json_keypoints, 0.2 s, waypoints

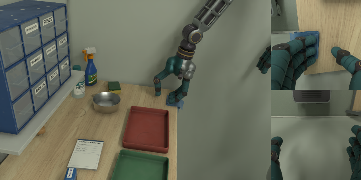R 448 59 242, 0 0 -100, 0 100 0, 202, tips 0 -119 232, 37 116 235, 0 116 235, -37 116 235. L 393 607 32, 1 16 -99, 0 99 16, 46, tips 0 62 232, 37 -12 234, 0 -12 234, -37 -12 234. Camera -722 667 669, 86 10 -49, 15 -99 7
{"right": {"points": [448.7, 59.7, 361.8, 448.4, -51.4, 242.1, 448.4, 170.3, 241.5], "thumb": [0.0, -119.0, 232.1], "index": [36.8, 116.3, 234.7], "middle": [0.0, 116.3, 234.7], "ring": [-36.8, 116.3, 234.7]}, "left": {"points": [392.0, 588.0, 150.8, 393.1, 639.9, 37.7, 393.3, 574.7, 27.1], "thumb": [0.0, 62.2, 231.7], "index": [36.8, -11.7, 234.1], "middle": [0.0, -12.2, 234.3], "ring": [-36.8, -12.3, 234.3]}}

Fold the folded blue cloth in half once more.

{"right": {"points": [448.4, 59.3, 361.8, 448.3, -51.6, 241.9, 448.3, 170.1, 241.7]}, "left": {"points": [392.6, 583.5, 149.7, 393.7, 635.4, 36.4, 393.3, 568.7, 25.9], "thumb": [0.0, 62.9, 230.9], "index": [36.9, -13.3, 234.8], "middle": [0.0, -13.3, 234.8], "ring": [-36.9, -13.3, 234.8]}}
